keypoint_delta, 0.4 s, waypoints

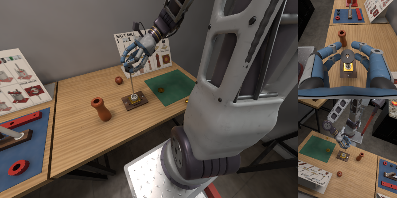R -94 231 399, -72 57 -39, -48 0 88, 22, tips 18 -21 145, 18 17 144, -18 26 146, -18 -26 146. Camera 483, 0 76 65, 100 0 0

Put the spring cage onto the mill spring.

R500508499498500504502500496t500500500i500500500m500492497r500508497
